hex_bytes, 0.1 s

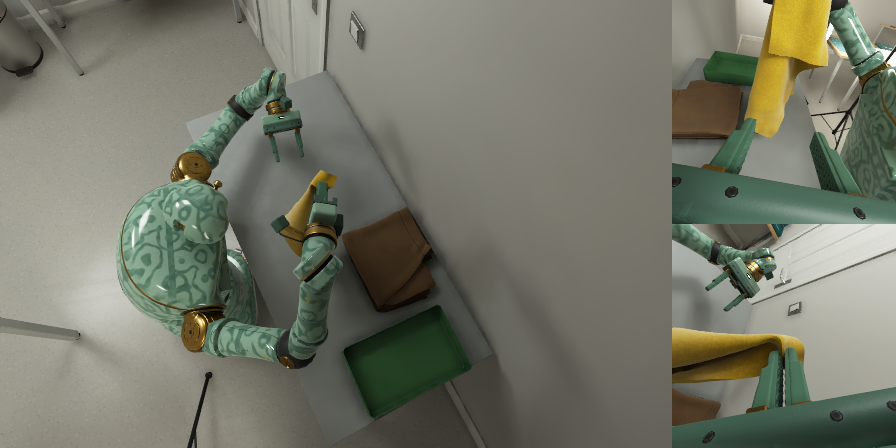R 21 843 370, 3 38 93, 16 -92 37, 5. L -68 1102 590, 25 40 -88, -96 1 -26, 60. Base. Camera 2224, 6 94 33, 100 -6 0

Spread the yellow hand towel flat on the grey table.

80C7F48108148927C7F667FF7FE8007DF81D81E74F800800800
